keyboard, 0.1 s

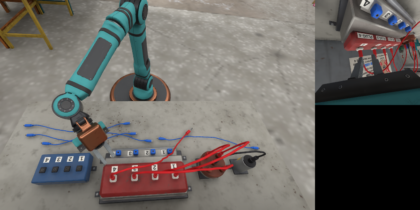R -136 552 160, 62 49 -61, 70 0 71, 24. Base. Camera 720, 6 81 59, 100 -8 0

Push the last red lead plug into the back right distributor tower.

> d12 r5 w13 i4 j4
